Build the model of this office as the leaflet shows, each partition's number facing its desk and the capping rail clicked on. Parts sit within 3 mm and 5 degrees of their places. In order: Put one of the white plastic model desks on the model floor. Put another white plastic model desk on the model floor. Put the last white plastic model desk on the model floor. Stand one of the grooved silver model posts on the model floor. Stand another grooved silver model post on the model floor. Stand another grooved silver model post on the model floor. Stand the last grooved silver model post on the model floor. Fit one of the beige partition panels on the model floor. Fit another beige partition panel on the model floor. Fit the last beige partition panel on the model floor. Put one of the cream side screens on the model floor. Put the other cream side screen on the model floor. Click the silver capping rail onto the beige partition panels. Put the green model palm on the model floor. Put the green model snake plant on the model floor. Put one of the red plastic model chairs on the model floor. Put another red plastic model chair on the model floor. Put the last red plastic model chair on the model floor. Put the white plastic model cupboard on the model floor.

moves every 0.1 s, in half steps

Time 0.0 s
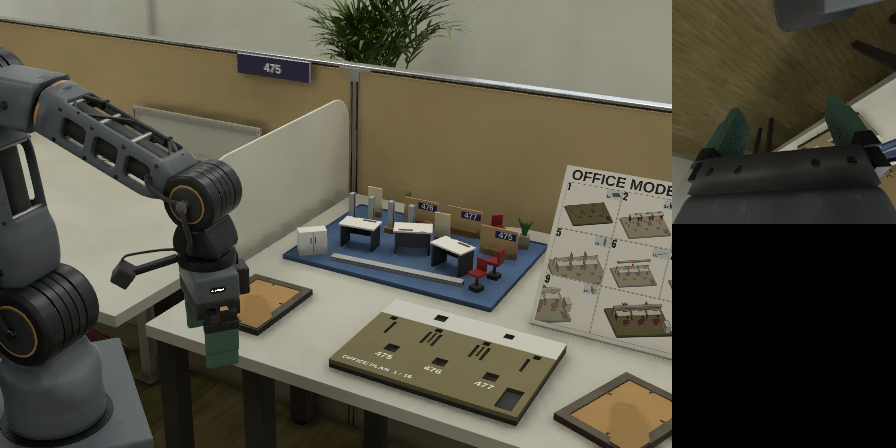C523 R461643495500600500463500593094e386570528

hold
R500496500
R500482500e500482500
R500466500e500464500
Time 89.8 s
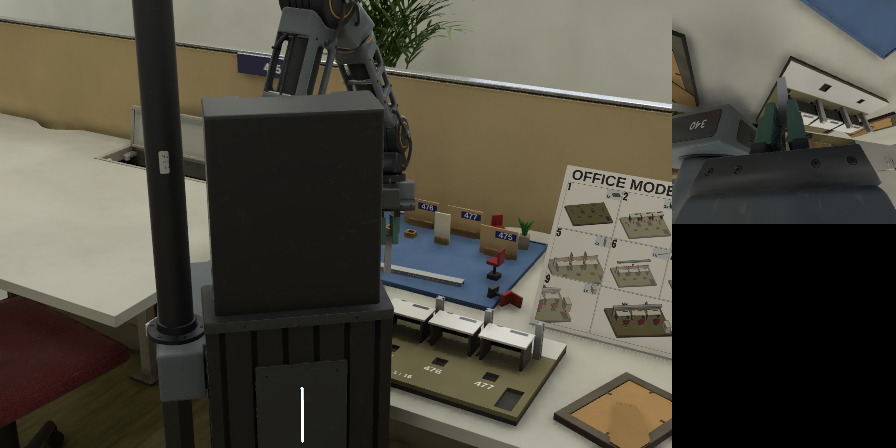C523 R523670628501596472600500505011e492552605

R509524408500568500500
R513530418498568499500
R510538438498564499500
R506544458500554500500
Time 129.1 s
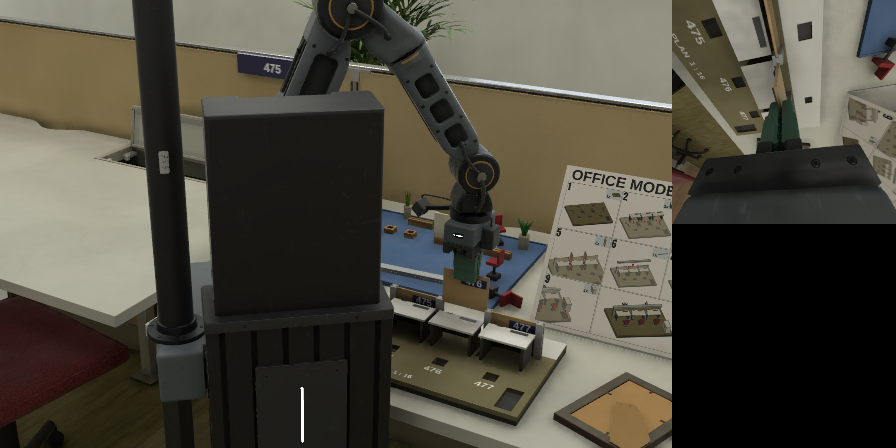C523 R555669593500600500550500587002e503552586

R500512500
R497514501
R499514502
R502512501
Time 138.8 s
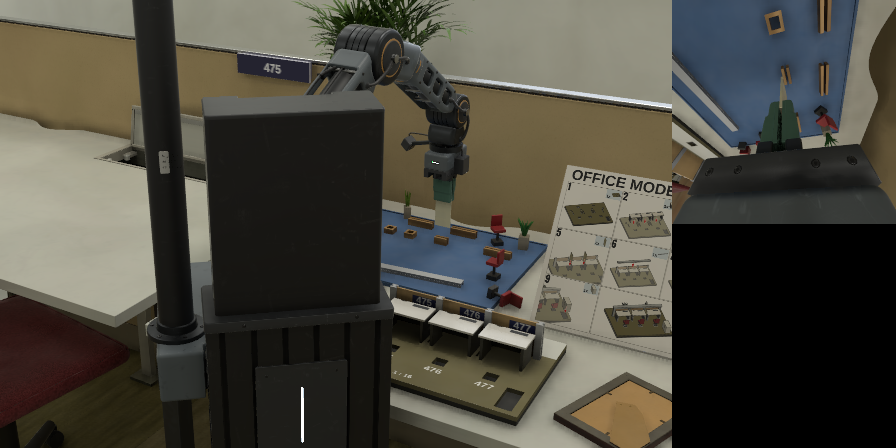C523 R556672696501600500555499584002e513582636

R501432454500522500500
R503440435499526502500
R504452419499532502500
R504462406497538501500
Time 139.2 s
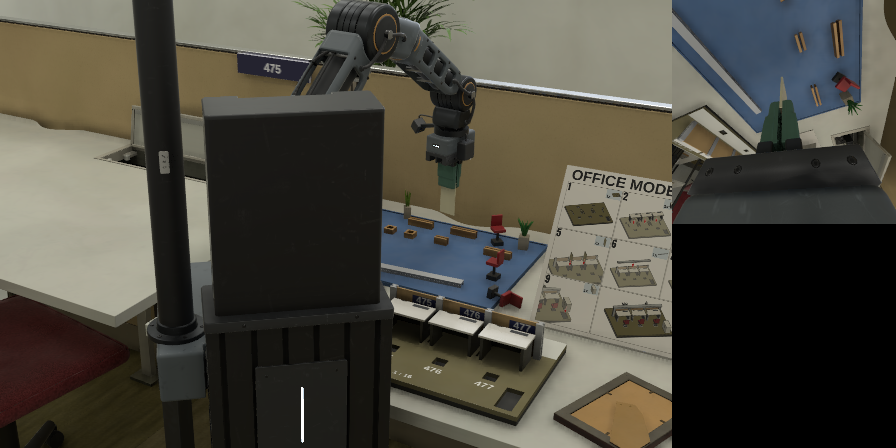C523 R557660682501600500571499570002e510570626

R505468390498546499500
R508474376498550499500
R508484370499556502500
R504496368499562502500
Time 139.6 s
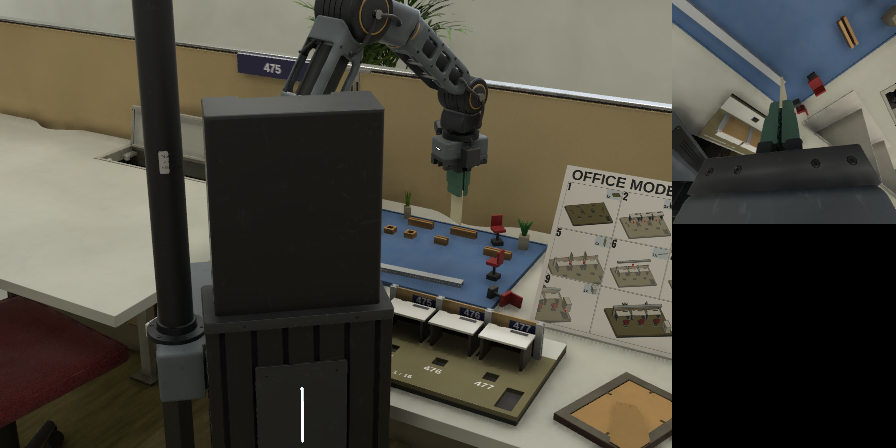C523 R558655657500600500592500539002e506559611

R504500368497564501500
R505500365497566501500
R506498367498562499500
R508500370498556499500
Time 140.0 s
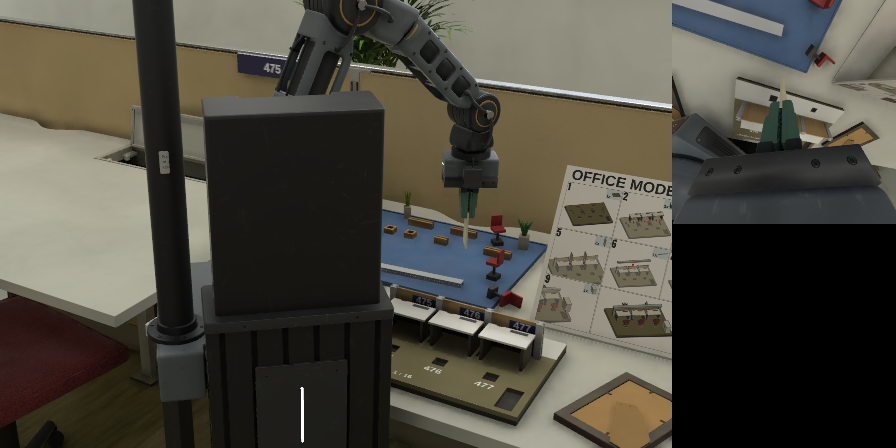C523 R559655629500600500600500494002e501553598

R507502372497550501500
R507506372499544502500
R508512370500538500500
R508518368498534499500
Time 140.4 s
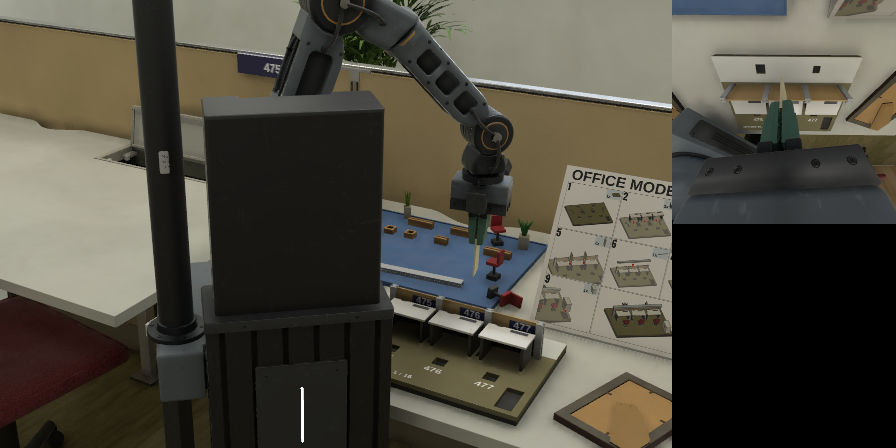C523 R560657602499600501593501464002e499551588

R505524384498528499500
R503532404497522501500
R501538429497514501500
R501544448498510499500
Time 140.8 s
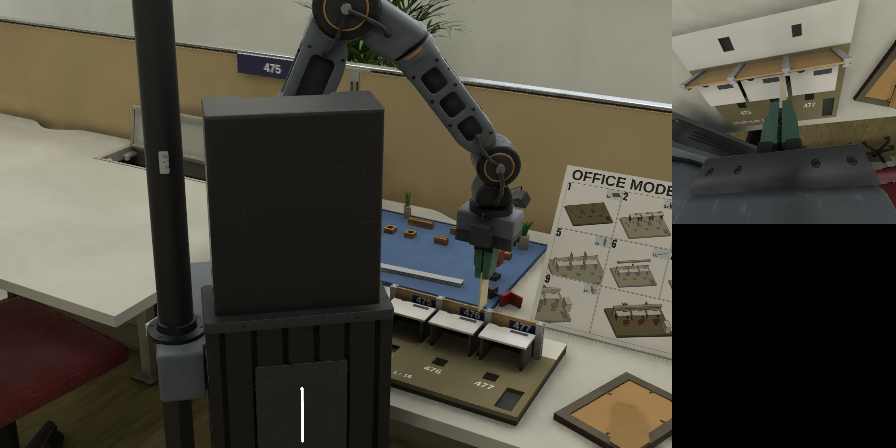C523 R561664583498600500587501451002e502552583

R501540473
R501532492
R500518500
hold
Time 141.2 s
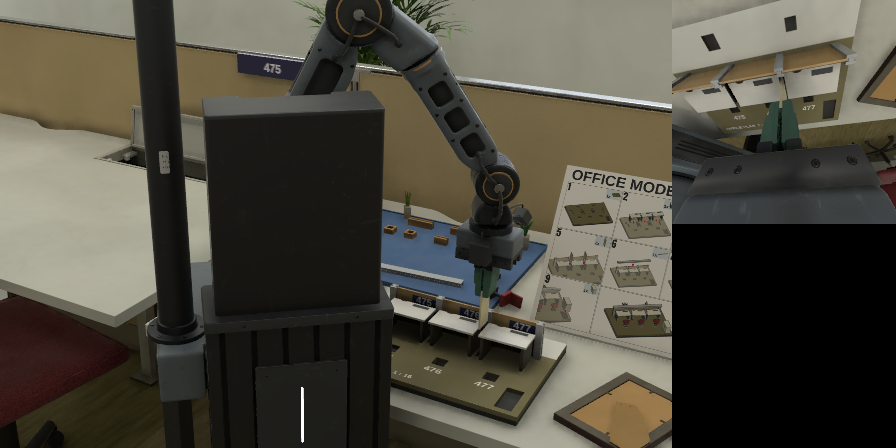C523 R561669581499600499587500450002e507554582

hold
R500500500
hold
R499502502
R501506503
R499510502
R500510500
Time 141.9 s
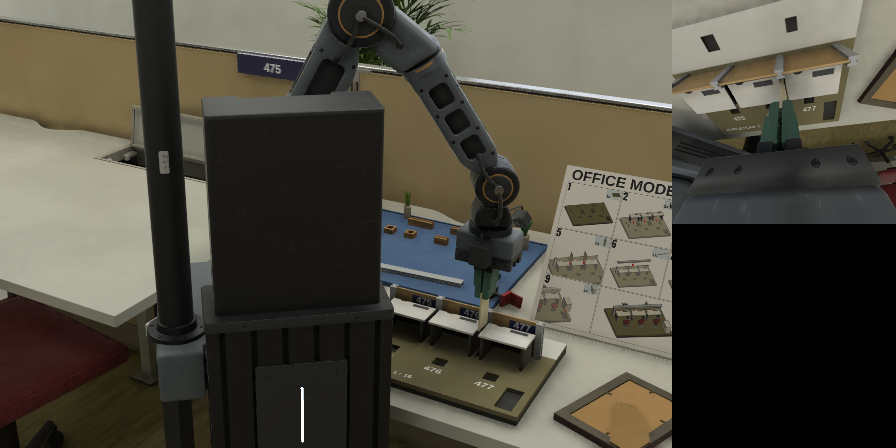C523 R561670581499600499587501450002e508554582

R500510500
R500512500
R498512499
R496512499
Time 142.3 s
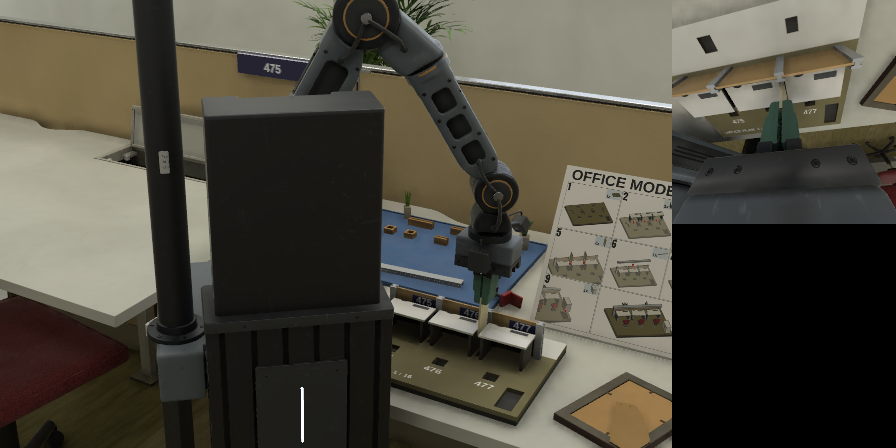C523 R561673581499600499587501450002e510555582

R498510499
R500510500
R500510500
R500512500
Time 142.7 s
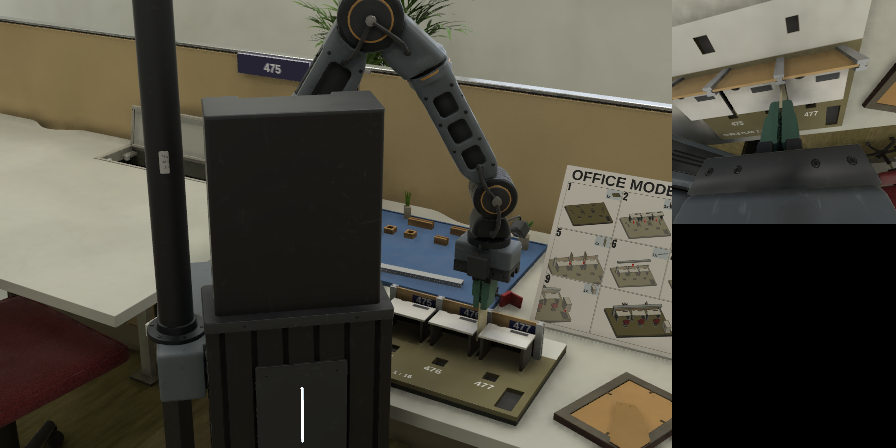C523 R561675581499600499587500450002e512556582

R502512501
R502512501
R500510500
R500510500
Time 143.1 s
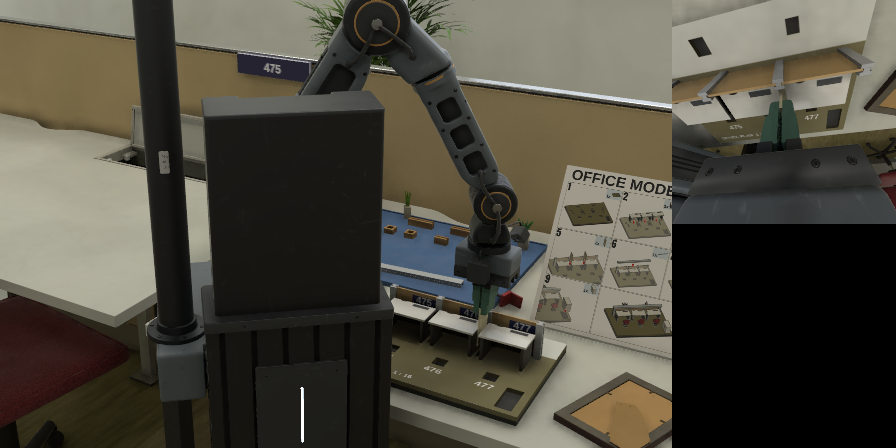C523 R561678581499600499587500450002e514557582

R500512500
R499512502
R499512502
R500512500
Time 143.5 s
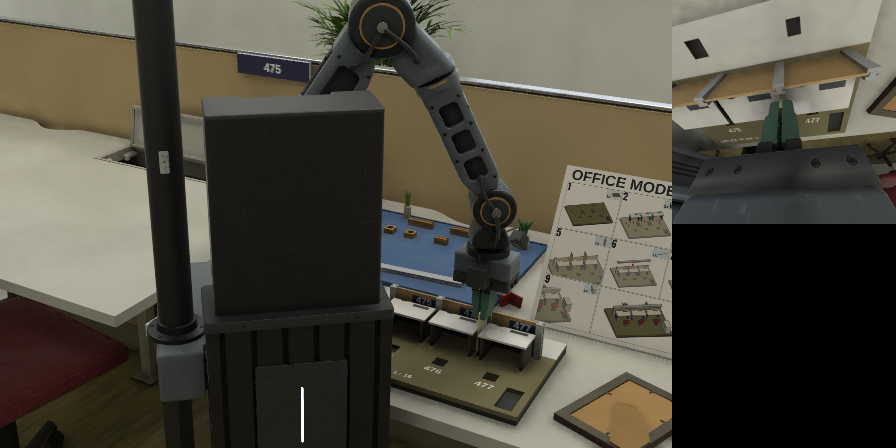C523 R561680581499600499587500450002e516558582

R501512498
R501510498
R502510501
R501510503
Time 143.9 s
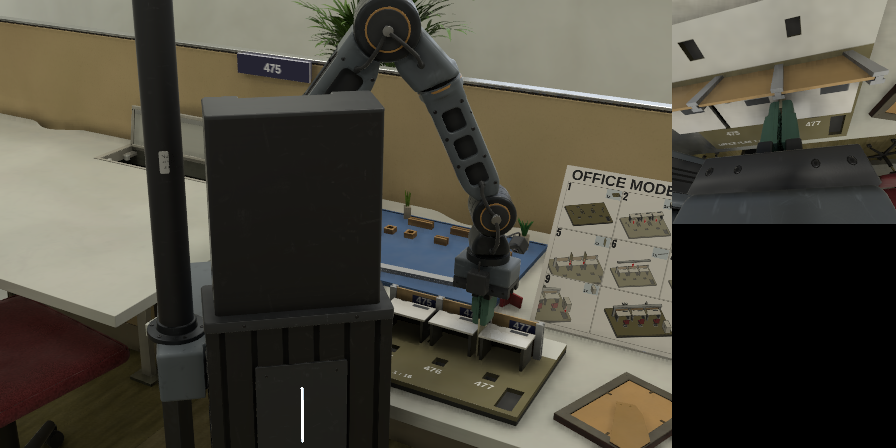C523 R561682581499600500587501450002e518559582

R499512502
R499510502
R500506500
R500500500
